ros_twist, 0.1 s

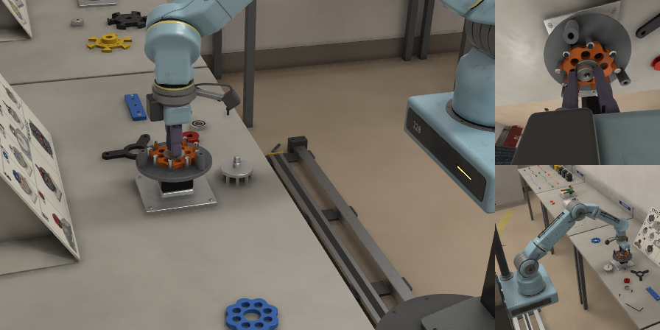R 678 40 94, 0 0 -100, 3 -100 0, 22. Base. Camera 921 1213 743, -26 -83 -49, -96 29 2

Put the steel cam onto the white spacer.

twist: {linear: {x: 0.005, y: -0.001, z: 0.000}, angular: {x: 0.00, y: 0.00, z: 0.00}}
gripper: {position: 0.038}
cmd_vel: {linear: {x: 0.000, y: 0.000}, angular: {z: 0.00}}
